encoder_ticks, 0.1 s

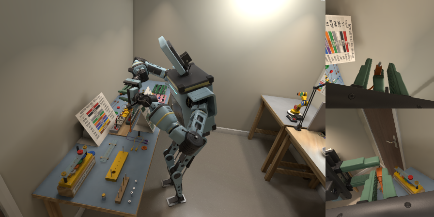R joints 126 16 -90 108 39 -49 -97, 507 134 520, 69 68 -26, 68 -73 -11, 11. L joints 87 61 -50 123 72 -34 -69, 521 158 516, 68 -72 -13, 8 -10 99, 32. Torso joints 477. Base. Camera 570 1153 995, -26 -83 -49, -96 26 8
3480,2230,1030,3277,2491,1488,947,11,3041,2745,1483,3448,2862,1656,1260,32,477,0,0,2048

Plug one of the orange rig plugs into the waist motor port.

3481,2230,1030,3277,2491,1488,948,0,3040,2758,1487,3455,2874,1659,1255,32,477,0,0,2048
